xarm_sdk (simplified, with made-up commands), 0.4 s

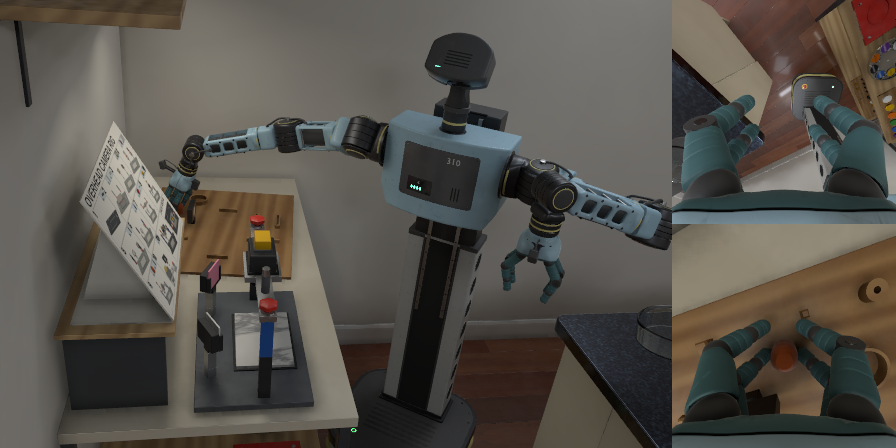R 126 -843 36, 8 -33 -94, -98 -21 -1, 25, tips 18 -21 131, 19 20 131, -19 22 131, -19 -22 131. L 361 299 280, 0 0 -100, 0 -100 0, 60, tips 19 38 131, 19 -38 131, -19 -37 131, -19 38 131. Base. Camera 1579 399 978, -81 -37 -46, -45 89 9
right.set_servo_cartesian([125.6, -843.1, 35.7, -179.7, -20.0, -78.3])
right.set_gripper_position(193)
right.move_thumb(18.5, -21.4, 130.9)
right.move_index(18.6, 20.2, 131.3)
right.move_middle(-18.6, 22.0, 131.0)
right.move_ring(-18.6, -21.6, 131.5)
left.set_servo_cartesian([360.9, 299.2, 280.3, 179.9, 0.0, 0.0])
left.set_gripper_position(458)
left.move_thumb(18.6, 38.4, 130.8)
left.move_index(18.6, -38.0, 131.0)
left.move_middle(-18.6, -37.4, 131.2)
left.move_ring(-18.6, 37.6, 131.0)
base.move(0.0, 0.0, 0.0)

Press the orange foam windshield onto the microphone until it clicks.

right.set_servo_cartesian([125.6, -843.4, 35.5, -179.7, -20.0, -78.3])
right.set_gripper_position(81)
right.move_thumb(18.5, -13.1, 130.9)
right.move_index(18.6, 12.4, 131.1)
right.move_middle(-18.6, 23.2, 130.9)
right.move_ring(-18.6, -23.1, 131.1)
left.set_servo_cartesian([360.8, 299.1, 280.3, 179.9, 0.1, 0.0])
left.set_gripper_position(459)
left.move_thumb(18.6, 38.7, 130.8)
left.move_index(18.6, -37.3, 130.5)
left.move_middle(-18.6, -37.7, 131.2)
left.move_ring(-18.6, 38.0, 131.0)
base.move(0.0, -0.1, 0.0)
